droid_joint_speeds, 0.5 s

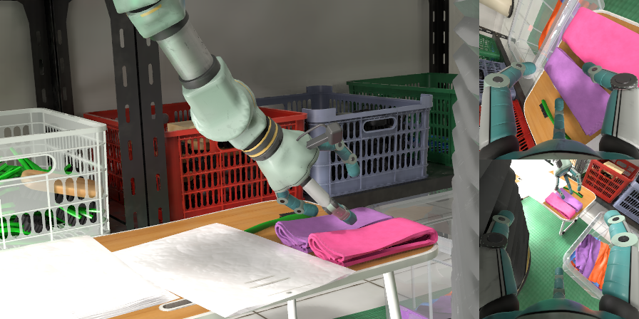R joints 10 42 -42 115 95 -48 66, 356 -54 455, 18 87 -46, 91 -32 -25, 142, tips 0 -82 147, 71 41 147, -71 41 147. L joints 49 56 -106 76 26 19 91, 483 313 323, 53 -55 -64, -84 -43 -33, 82, tips 0 49 146, 42 -24 147, -43 -25 147. Torso joints 30. Camera -608 178 594, 95 24 -19, 24 -97 -5

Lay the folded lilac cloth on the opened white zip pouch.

[0.00, 0.00, 0.00, 0.00, 0.00, 0.00, 0.00, 0.00, 0.000, 0.000, 0.000, 0.000, 0.000, 0.000, 0.000, 0.000, 0.000, -0.10, -0.14, 0.01, -0.28, -0.04, 0.17, -0.04, 0.55, 0.000, -0.025, 0.000, -0.021, 0.012, 0.000, 0.021, 0.012, 0.000, 0.000]
